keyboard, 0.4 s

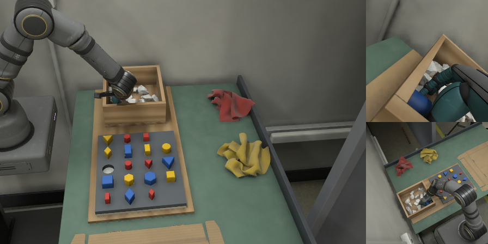R -200 837 990, -14 99 1, -13 -3 99, 36, tips 12 13 104, 17 55 105, 4 69 105. Base. Camera 897, 3 67 74, 100 -5 0

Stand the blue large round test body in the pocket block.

> d21 f2 w4 q2 x15
